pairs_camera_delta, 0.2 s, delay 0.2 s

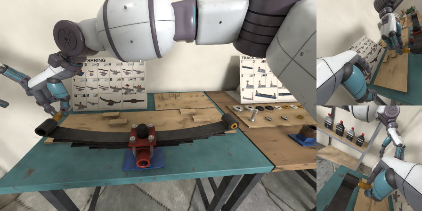R -341 20 417, -6 88 48, -100 -7 1, 4, tips 20 40 153, 24 73 155, 9 56 79. L -529 -33 453, 19 73 66, -69 57 -45, 57, tips 21 -19 153, 30 -97 155, 6 -96 155. Base. Head -4 31. Camera 391, 0 -86 -52

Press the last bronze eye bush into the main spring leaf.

R: position x=+1 y=+1 z=-3 rotation rx=+0.0 ry=-0.1 rz=-0.1 grip=-4 thumb thumb_x=+2 thumb_y=+17 thumb_z=-5 index index_x=+2 index_y=-16 index_z=-6 middle middle_x=+0 middle_y=+0 middle_z=+0 | L: position x=+0 y=+0 z=+0 grip=-1 thumb thumb_x=+0 thumb_y=+0 thumb_z=+0 index index_x=+0 index_y=+0 index_z=+0 middle middle_x=+0 middle_y=+0 middle_z=+0 | base forward=+0 left=+0 turn_left=+0.0
